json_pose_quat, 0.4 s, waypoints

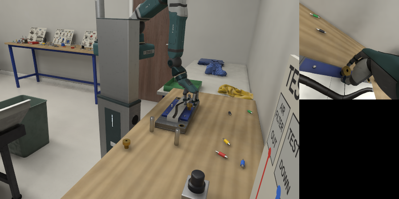R -11 -434 76, 0 0 -100, -20 -98 0, 22, tips 13 21 125, 17 72 126, 7 45 69. Base. Camera -973 -834 490, 77 53 -36, 58 -82 4
{"arm": {"position": [-0.011, -0.434, 0.076], "rotation": [0.001, 0.995, -0.099, 0.001], "gripper": 0.022, "thumb": [0.013, 0.021, 0.125], "index": [0.017, 0.072, 0.126], "middle": [0.007, 0.045, 0.069]}, "base": [0.000, 0.000, 0.000]}

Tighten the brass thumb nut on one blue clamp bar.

{"arm": {"position": [-0.011, -0.433, 0.076], "rotation": [0.000, 0.995, -0.100, 0.000], "gripper": 0.003, "thumb": [-0.001, 0.036, 0.125], "index": [0.031, 0.059, 0.125], "middle": [0.007, 0.045, 0.068]}}
